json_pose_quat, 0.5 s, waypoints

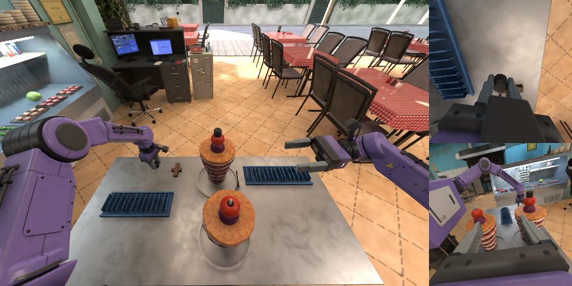R 416 -244 386, -1 99 -17, 100 1 0, 80. L 594 316 101, 1 0 -100, 96 -28 1, 30. Base. Head 0 45. Camera 132 0 722, 71 0 -70, 0 -100 0
{"right": {"position": [0.416, -0.244, 0.386], "rotation": [0.458, -0.538, -0.543, -0.454], "gripper": 0.080}, "left": {"position": [0.594, 0.316, 0.101], "rotation": [0.002, 0.801, 0.599, 0.004], "gripper": 0.030}, "base": [0.000, 0.000, 0.000], "head": [0.002, 0.781]}

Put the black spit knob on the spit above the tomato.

{"right": {"position": [0.415, -0.244, 0.386], "rotation": [0.457, -0.538, -0.543, -0.454]}, "left": {"position": [0.503, 0.220, 0.267], "rotation": [-0.001, 0.835, 0.550, 0.003], "gripper": 0.024}}
